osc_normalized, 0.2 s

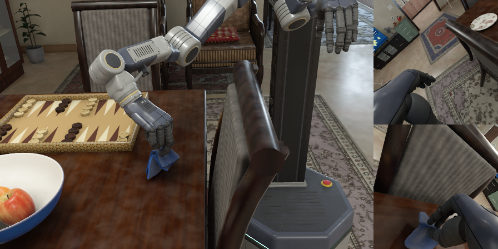R 525 -461 827, 3 6 -100, 46 88 7, 3, tips 13 36 125, 24 53 126, 5 54 126, -10 40 61, -21 39 55. L 424 -60 1057, 0 0 -100, -100 0 0, 96, tips 15 12 123, 21 -106 124, 4 -106 125, -13 -107 122, -28 -104 102. Camera 1323 -342 1316, -88 -6 -47, -4 100 -5

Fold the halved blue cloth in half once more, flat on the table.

[0.065, -0.017, 0.075, 0.178, -0.119, -0.231, 1.00, -0.004, 0.005, -0.007, 0.000, 0.000, 0.000, -0.001, -0.007, -0.001, 0.000, 0.000, -0.008, -0.001, 0.003, -0.007, 0.000, 0.000, 0.000, 0.000, 0.000, 0.000, -1.00, 0.000, 0.000, 0.000, 0.000, 0.000, 0.000, 0.000, 0.000, 0.000, 0.000, 0.000, 0.000, 0.000, 0.000, 0.000]
